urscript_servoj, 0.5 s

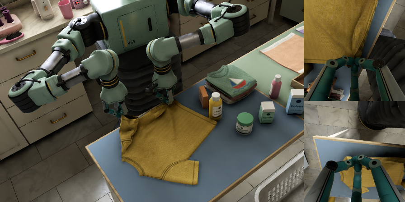R joints 85 52 -72 134 -132 127 142, 374 -223 914, 6 0 -100, 27 96 2, 2, tips 0 -6 143, 9 -5 141, 8 6 138. L joints 98 10 -98 119 -118 98 -46, 361 -22 870, 5 0 -100, -56 -82 -3, 1, tips 0 9 143, 7 -3 142, -7 -4 142. Torso joints 276. Base. Camera 1143 -354 1704, -68 23 -70, 43 89 -12
servoj([1.4775, 0.9043, -1.2501, 2.3310, -2.2966, 2.2219, 2.4713]) # right
rq_move(252) # right
set_thumb([0.000, -0.006, 0.143]) # right
set_index([0.009, -0.005, 0.141]) # right
set_middle([0.008, 0.006, 0.138]) # right
servoj([1.7179, 0.1702, -1.7026, 2.0726, -2.0648, 1.7121, -0.8003]) # left
rq_move(253) # left
set_thumb([0.000, 0.009, 0.143]) # left
set_index([0.007, -0.003, 0.142]) # left
set_middle([-0.007, -0.004, 0.142]) # left
set_torso([0.276])
set_base([0.000, 0.000, 0.0000])

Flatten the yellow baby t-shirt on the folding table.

servoj([1.5295, 0.8438, -1.3010, 2.1910, -2.2813, 2.1994, 2.2761]) # right
rq_move(193) # right
set_thumb([0.000, 0.018, 0.125]) # right
set_index([-0.025, -0.014, 0.113]) # right
set_middle([0.025, -0.014, 0.115]) # right
servoj([1.7175, 0.1856, -1.6973, 2.0549, -2.0508, 1.7165, -0.7975]) # left
rq_move(202) # left
set_thumb([0.000, -0.016, 0.125]) # left
set_index([-0.023, 0.013, 0.114]) # left
set_middle([0.024, 0.013, 0.113]) # left
